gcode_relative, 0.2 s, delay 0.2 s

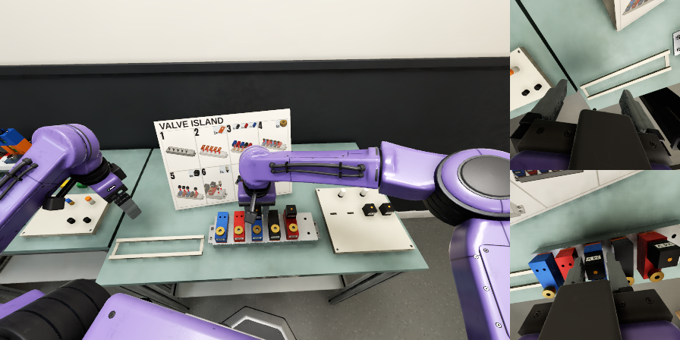R 410 86 84, 0 0 -100, 27 -96 0, 39. L 311 437 148, 0 0 -100, -32 -95 0, 92. Base. Head 14 49. Camera 126 20 607, 64 16 -75, 25 -97 0

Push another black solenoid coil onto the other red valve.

T1 G91 G1 X0.0 Y0.0 Z13.5
